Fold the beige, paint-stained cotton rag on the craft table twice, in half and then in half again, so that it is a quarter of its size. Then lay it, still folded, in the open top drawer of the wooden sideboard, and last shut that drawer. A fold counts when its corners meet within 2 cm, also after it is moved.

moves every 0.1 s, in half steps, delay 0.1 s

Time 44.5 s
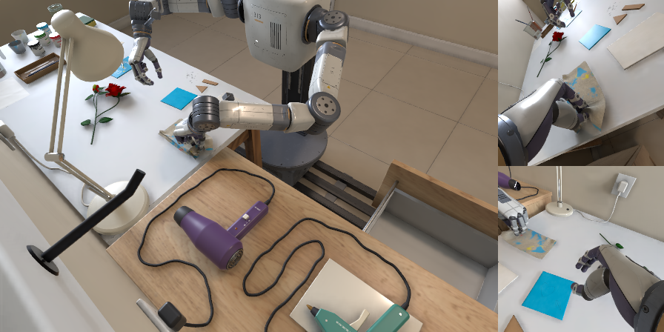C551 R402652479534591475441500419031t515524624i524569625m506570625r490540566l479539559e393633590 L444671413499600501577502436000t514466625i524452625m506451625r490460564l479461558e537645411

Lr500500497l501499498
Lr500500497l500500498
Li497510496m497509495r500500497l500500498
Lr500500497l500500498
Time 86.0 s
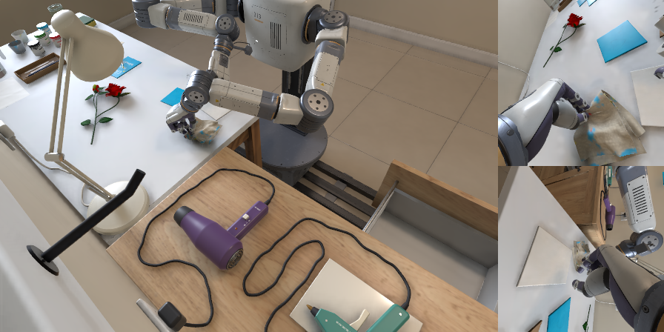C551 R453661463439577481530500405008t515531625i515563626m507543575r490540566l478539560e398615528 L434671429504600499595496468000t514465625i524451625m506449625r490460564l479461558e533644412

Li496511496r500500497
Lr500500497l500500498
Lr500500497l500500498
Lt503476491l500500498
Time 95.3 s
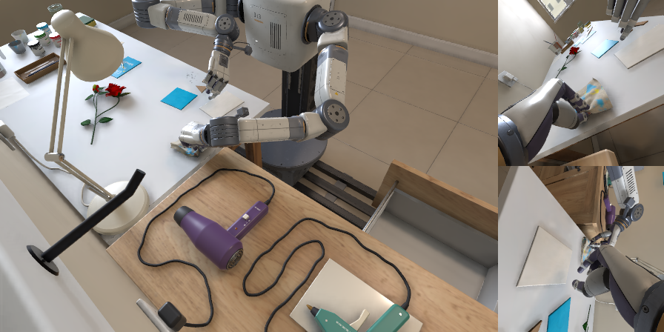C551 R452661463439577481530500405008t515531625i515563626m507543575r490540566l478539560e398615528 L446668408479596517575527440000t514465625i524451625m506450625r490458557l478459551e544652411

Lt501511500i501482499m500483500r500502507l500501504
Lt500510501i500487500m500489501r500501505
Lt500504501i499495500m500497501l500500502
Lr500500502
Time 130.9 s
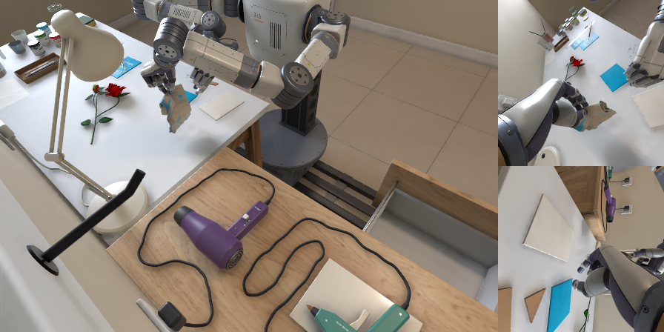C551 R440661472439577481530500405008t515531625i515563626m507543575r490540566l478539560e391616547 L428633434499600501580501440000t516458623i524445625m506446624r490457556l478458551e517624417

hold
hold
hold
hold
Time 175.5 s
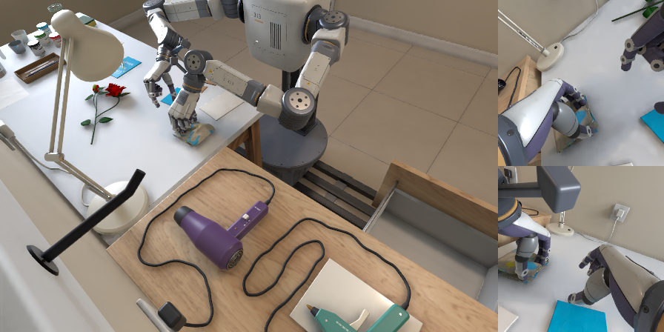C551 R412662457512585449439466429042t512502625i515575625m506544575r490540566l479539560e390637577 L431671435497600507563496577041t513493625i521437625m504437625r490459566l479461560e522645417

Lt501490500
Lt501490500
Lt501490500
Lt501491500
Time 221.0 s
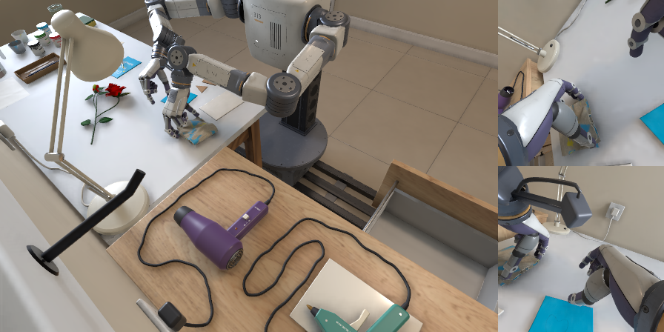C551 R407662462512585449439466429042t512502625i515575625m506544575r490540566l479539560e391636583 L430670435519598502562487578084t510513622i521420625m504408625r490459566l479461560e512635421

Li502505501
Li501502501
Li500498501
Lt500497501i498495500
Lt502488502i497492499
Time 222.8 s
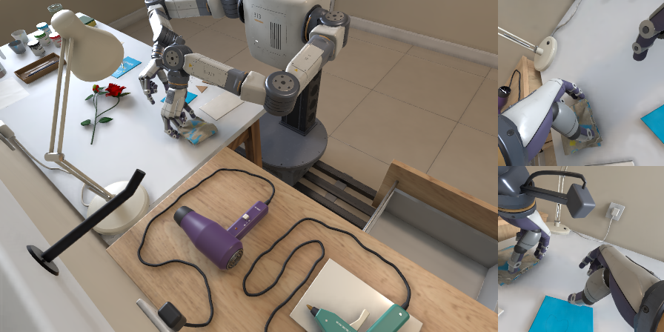C551 R407662462512585449439466429042t512502625i515575625m506544575r490540566l479539560e391636583 L430670435522597506561482577072t512500624i523419626m504408626r490459566l479461560e511634421

L505516506490502507500
L505518506486500511500e510504493
L505518506486500511500i501502500
L504516504490502507500
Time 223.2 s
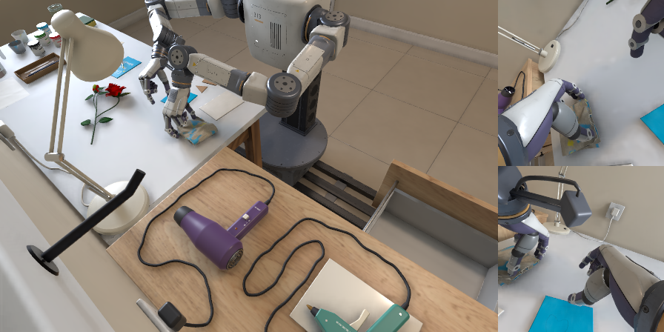C551 R407662462512585449439466429042t512502625i515575625m506544575r490540566l479539560e391636583 L430670435516599498562492578072t512500624i523419626m504407625r490459566l479461560e512634420

L503512503496502501500
hold
hold
hold
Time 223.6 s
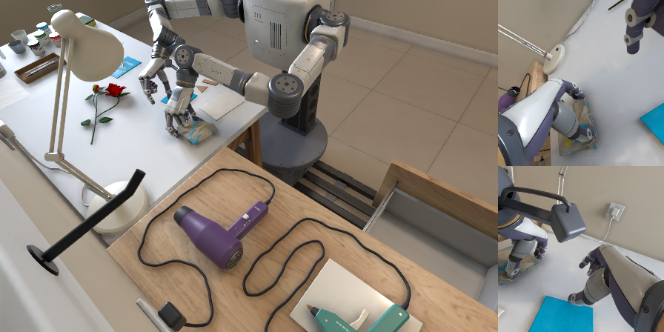C551 R407662462512585449439466429042t512502625i515575625m506544575r490540566l479539560e391636583 L430671435511599492562499578072t512500624i523419626m504407625r490459566l479461560e513635420

L501510501501500499500
L501512501500500500500
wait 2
Lt499506500
Lt499504501
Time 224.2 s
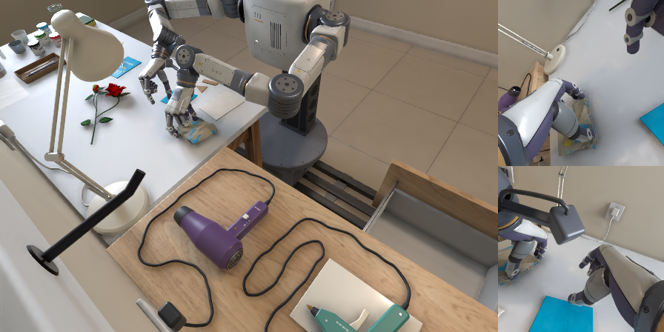C551 R407662462512585449439466429042t512502625i515575625m506544575r490540566l479539560e391636583 L430671435510599491562500578072t512501624i523419626m504407625r490459566l479461560e514635419

Lt499505500
Lt499504499
hold
Lt500503499
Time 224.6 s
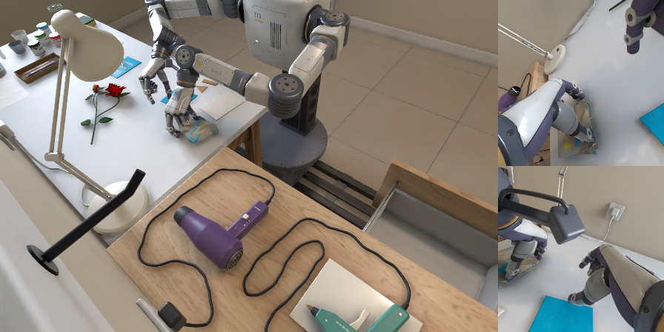C551 R407662462512585449439466429042t512502625i515575625m506544575r490540566l479539560e391636583 L430671435510599492562500578078t511506624i523419626m504407625r490459566l479461560e514635420

hold
hold
hold
L501500501
L501490501
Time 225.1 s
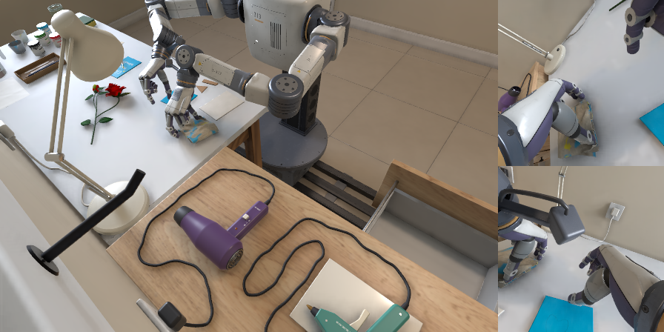C551 R407662462512585449439466429042t512502625i515575625m506544575r490540566l479539560e391636583 L430671435510599491562500578081t510509623i523419626m504407625r490459566l479461560e514635419

L500478500500508497500i500502500
L501470499500516497500
L504478496502532496500
L507490493504546493500
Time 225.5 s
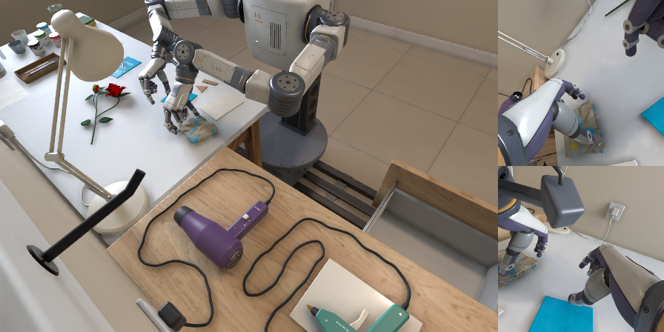C551 R406662462512585449439466429042t512502625i515575625m506544575r490540566l479539560e391636583 L431667435512599491569498573080t511509623i523420626m504407625r490459566l479461560e514633419

L509494492504552493500
L509496495504554493500e540494479
L509496495504556493500e537496481
L507496493504554493500
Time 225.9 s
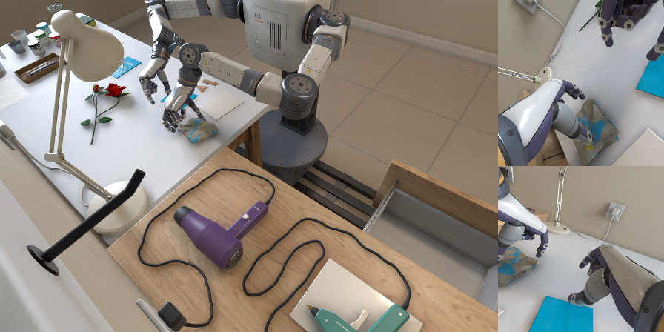C551 R406662461512585449439466429042t512502625i515575625m506544575r490540566l479539560e391636583 L432666434513598489591492541080t511509623i523420626m504407625r490459566l479461560e522632415

L504498493503544494500
L504498496503532497500
L503500497501516499500
L501500499
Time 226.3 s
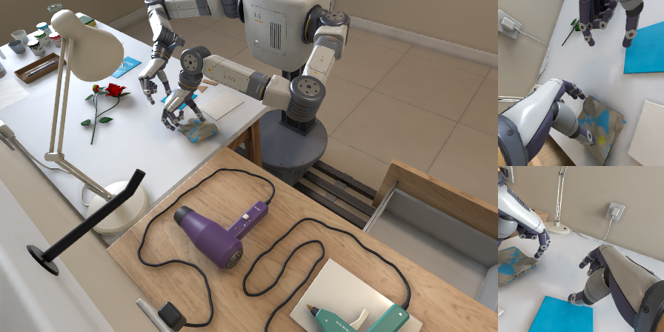C551 R406662461512585449439466429042t512502625i515575625m506544575r490540566l479539560e391636583 L433665433513598487599488513080t511509623i523420626m504407625r490459566l479461560e526632413

hold
L499500501500500500500
Lt502491501i499502500
Lt503483502i498500500
Lt503483502
Lt503485500i499498499
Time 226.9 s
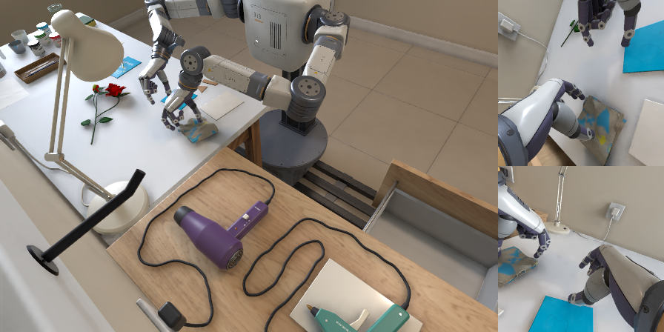C551 R406662461512585449439466429042t512502625i515575625m506544575r490540566l479539560e391636583 L433665433513598487599488512068t513497625i522421626m504407625r490459566l479461560e527633413

Lt502488499i499499499
hold
hold
hold
hold
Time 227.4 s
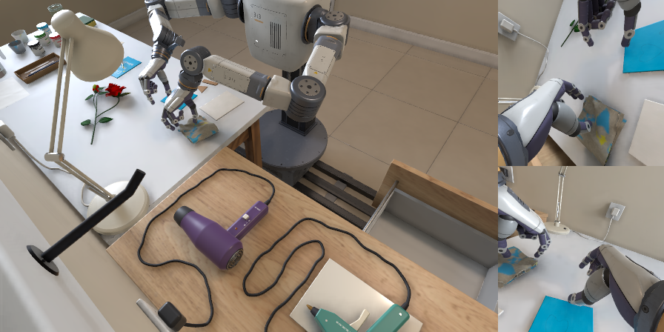C551 R406662461512585449439466429042t512502625i515575625m506544575r490540566l479539560e391636583 L433665433513598487599488512054t515483624i521420625m504407625r490459566l479461560e526633413

hold
L501512499500496500500
L502524496500494500500
L502528496
L501520499500498500500
L500514500
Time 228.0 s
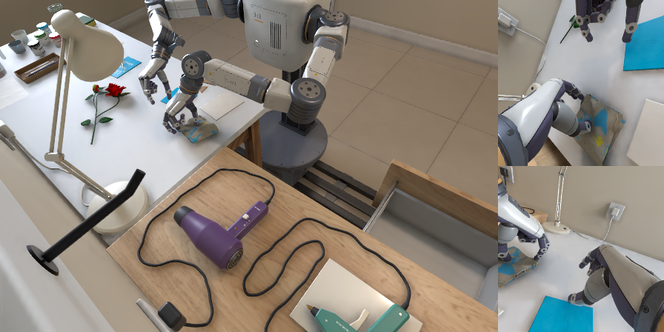C551 R406662461512585449439466429042t512502625i515575625m506544575r490540566l479539560e391636583 L434669432514598488598488515054t515483624i521420625m504407625r490459566l479461560e527635413

L500510500
L503508500500500508500
L504510502498500516500
hold
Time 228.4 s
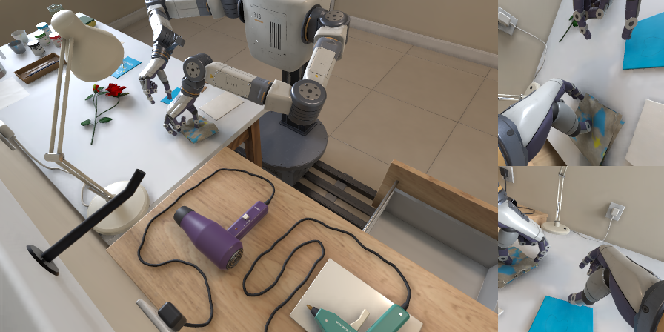C551 R406662462512585449439466429042t512502625i515575625m506544575r490540566l479539560e391636583 L434670432511599487598491515054t515483624i520421625m504407625r490459566l479461560e528636412

L503506500500500503500
hold
hold
L500506500500500500500
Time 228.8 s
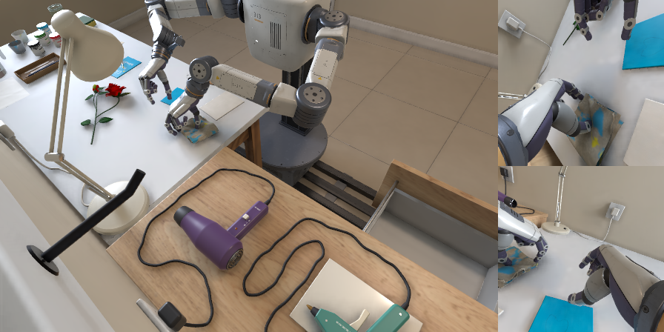C551 R406662462512585449439466429042t512502625i515575625m506544575r490540566l479539560e391636583 L434671432506599487599496515054t515483624i520421625m504407625r490459566l479461560e531638412

L500508500
hold
hold
Lt499509500
Lt499510500
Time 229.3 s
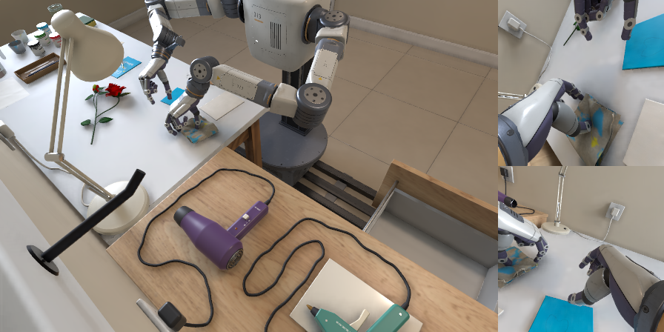C551 R407662462512585449439466429042t512502625i515575625m506544575r490540566l479539560e391636583 L434671432505599487599497516054t515483624i520421625m504407625r490459566l479461560e531638412

hold
hold
hold
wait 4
L497504497503500483500
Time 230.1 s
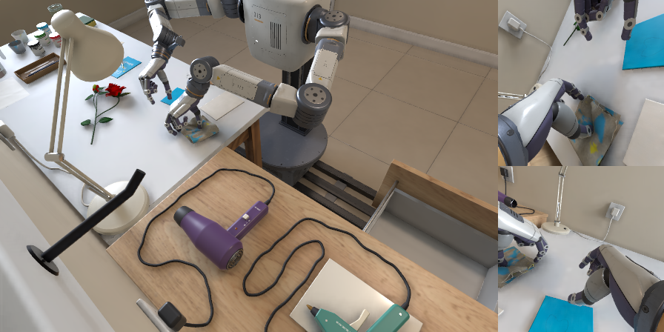C551 R407662462512585449439466429042t512502625i515575625m506544575r490540566l479539560e391636583 L434671432505599487599497516063t514492624i520421625m504407625r490459566l479461560e531638411

L494498497505500470500
L494488500502500476500
L500478500500500489500
L501470499
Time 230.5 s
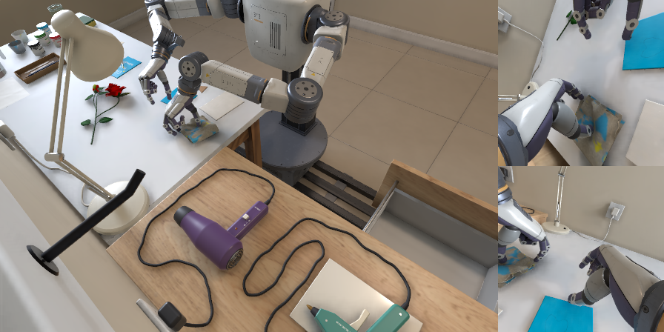C551 R406662461512585449438466429042t512502625i515575625m506544575r490540566l479539560e391636583 L433669432518598489597484515064t514492624i521420625m504407625r490459566l479461560e525635413

L500470500
L500482503
hold
L500500500
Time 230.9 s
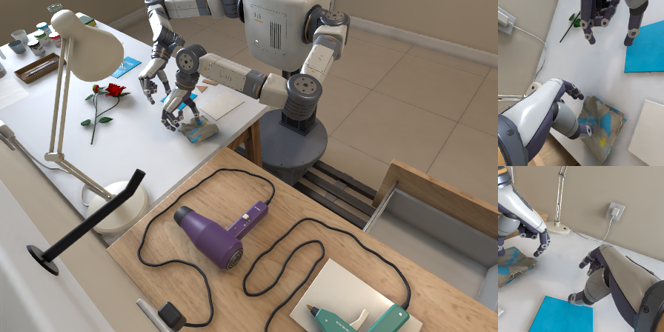C551 R406662461512585449439466429042t512502625i515575625m506544575r490540566l479539560e391636583 L434664432519598489597483515064t514492624i521420625m504407625r490459566l479461560e524632414

hold
hold
L498502504499492501500
L498504510498482504500e496492501
L499504517498472507500
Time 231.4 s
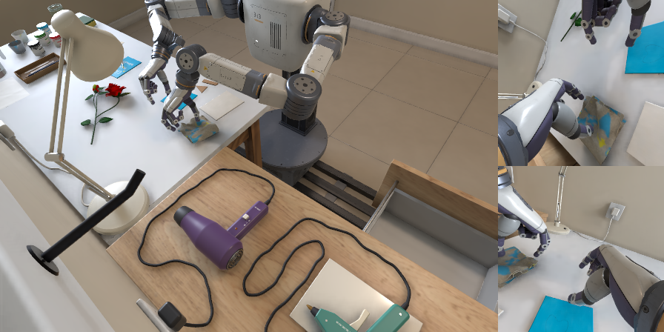C551 R406662461512585449439466429042t512502625i515575625m506544575r490540566l479539560e391636583 L434665433519598489597484519064t514492624i521420625m504407625r490459566l479461560e524632414

L499504520497466508500
L498508521497462508500
L498508521497462508500
L499506517498468507500
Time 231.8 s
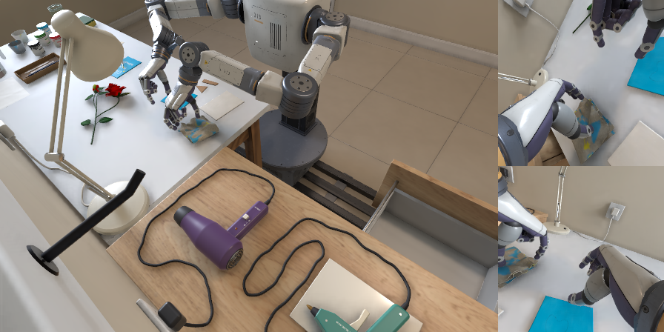C551 R406662461512585449439466429042t512502625i515575625m506544575r490540566l479539560e391636583 L433666437515598491589490544064t514492624i521420625m504407625r490459566l479461560e522631415

L500506511497478506500
L500504506499488501500
hold
L500498500500500500500
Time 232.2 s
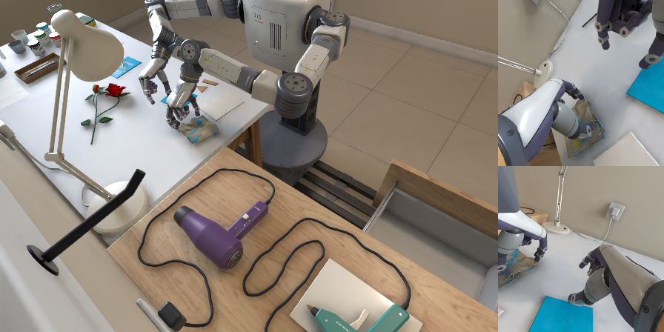C551 R406662461512585449439466429042t512502625i515575625m506544575r490540566l479539560e391636583 L433667439513599492583493556064t514492624i521420625m504407625r490459566l479461560e519632416

hold
R499500501 L500500500
R491500508e502490511 L500502500
R484500515 L501504501500502500500
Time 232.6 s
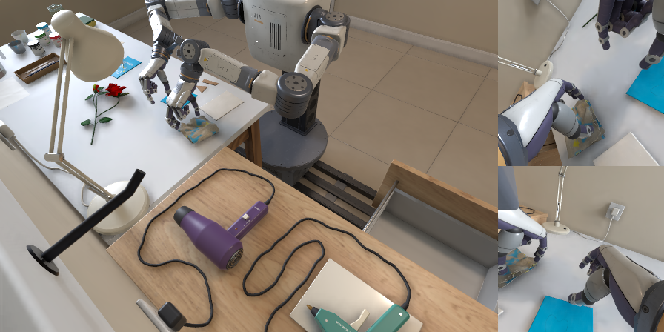C551 R406662462512585449439466429042t512502625i515575625m506544575r490540566l479539560e391636583 L433667439513599492583493556064t514492624i521420625m504407625r490459566l479461560e519632416

R483500516 L501508501
R485502514 L501514501
R490500507 L501516501
L503514503
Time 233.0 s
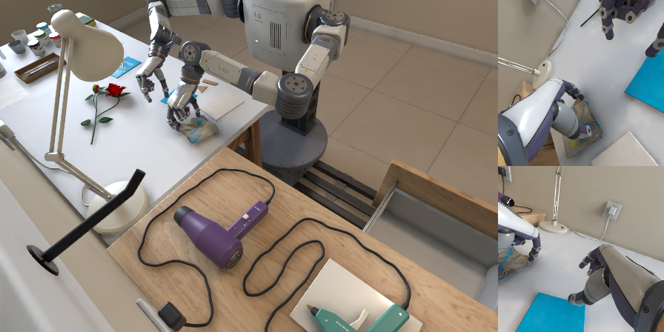C551 R403662465512585449439466429042t512502625i515575625m506544575r490540566l479539560e392634588 L433669440513599492583493555064t514492624i521420625m504407625r490459566l479461560e519632416

R500500500 L503512503
L503510503
L501506501499500501500
L501504501497500503500
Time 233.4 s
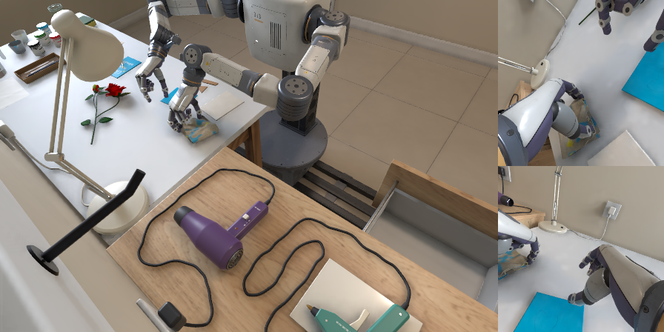C551 R403662465512585449439466429042t512502625i515575625m506544575r490540566l479539560e392634588 L434671440513599492583494555064t514492624i521420625m504407625r490459566l479461560e520634416

Li501499501
hold
L500502500500500500500i502499501
hold
L500504500500500500500i501499500
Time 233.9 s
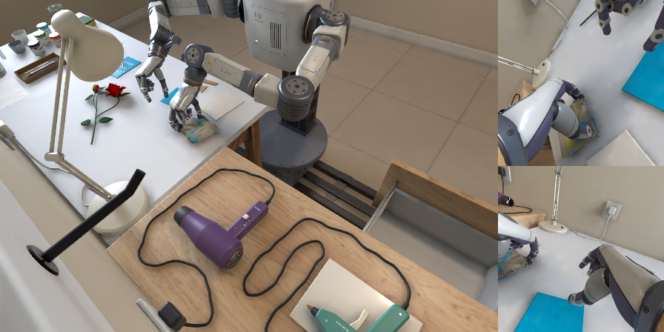C551 R403662465512585449439466429042t512502625i515575625m506544575r490540566l479539560e392634588 L434671440511599490583496555064t514493624i521420626m504407625r490459566l479461560e520634416

L500506500500500503500i501499499
L500506500497500506500i500498499
L501506501i499498499
Li498498499
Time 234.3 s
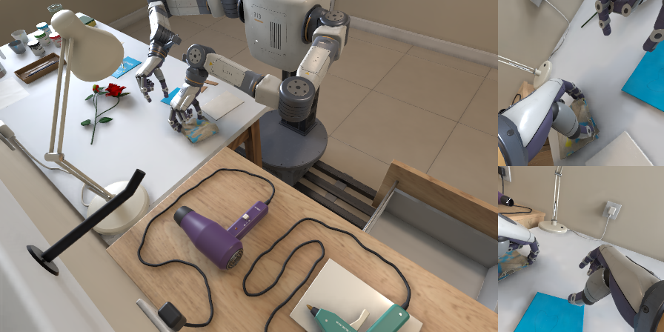C551 R403662465512585449439466429042t512502625i515575625m506544575r490540566l479539560e392634588 L434671440508599489583499555065t513493624i522419625m504407625r490459566l479461560e521635415

Li499501500
hold
Li501494501
Li500492500
Li500491500
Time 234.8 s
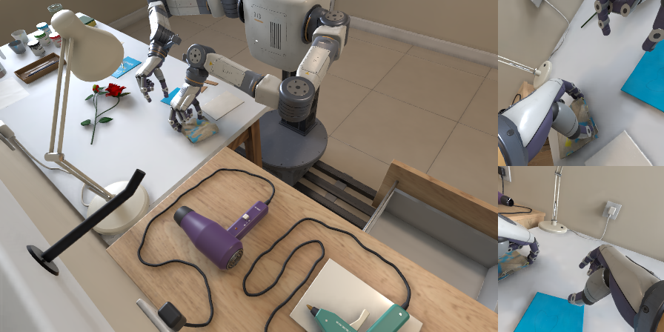C551 R403662465512585449439466429042t512502625i515575625m506544575r490540566l479539560e392634588 L434671441509599489583499555066t513493624i521416625m504407625r490459566l479461560e521635416

Li500491499
Li500495500
hold
Li500499501
Li500498501
Li500497500
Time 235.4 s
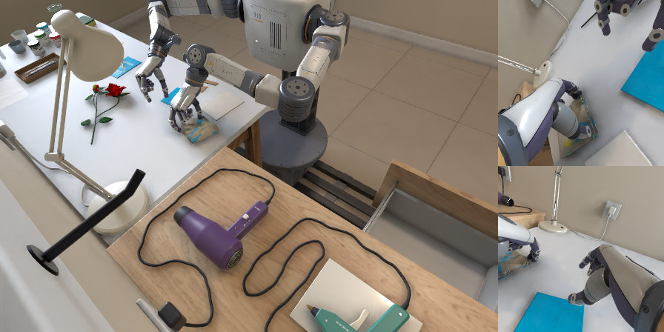C551 R403662465512585449439466429042t512502625i515575625m506544575r490540566l479539560e392634588 L434671441509599489583499555071t513493624i521405626m504407625r490459566l479461560e521635416

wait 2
L500498497
L500490497
L500480500499498501500
L503474503501494501500
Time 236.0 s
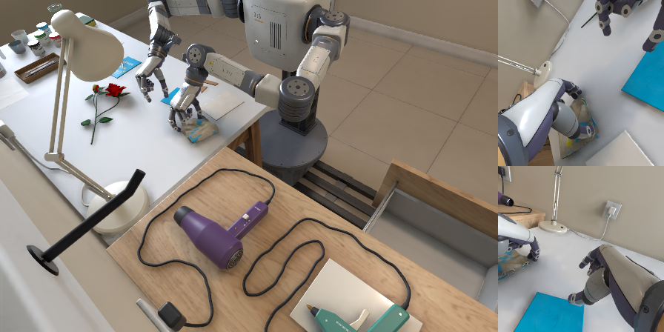C551 R403662465512585449439466429042t512502625i515575625m506544575r490540566l479539560e392634588 L434671440509599489583499555073t514493624i521403625m504407625r490459566l479461560e521634415

L504478507506484503500
L507484510507476504500
L507490510507476504500
L505494509506480503500
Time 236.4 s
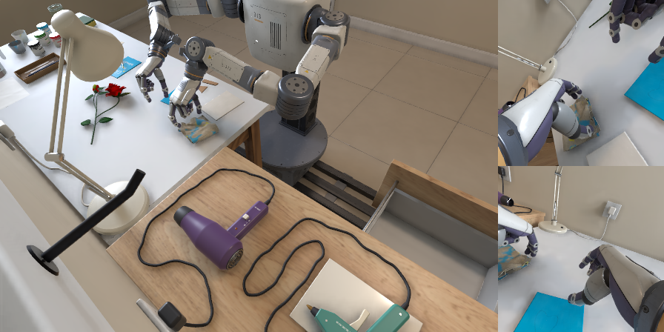C551 R403662465512585449439466429042t512502625i515575625m506544575r490540566l479539560e392634588 L435666442507599493577499564073t514493624i521403625m504407625r490459566l479461560e519633416

L503498506503488503500
hold
hold
hold
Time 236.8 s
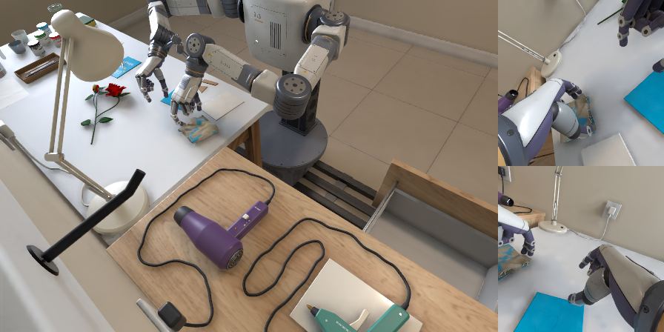C551 R403662465512585449439466429042t512502625i515575625m506544575r490540566l479539560e392634588 L435665443506600496571499571073t514493624i521403625m504407625r490459566l479461560e518633417

Lt501490500i500509501m500511500
Li501512501m499508501
Lt501492500i501512501m499512498
Li500512500m500512498
Li500512499m501512497
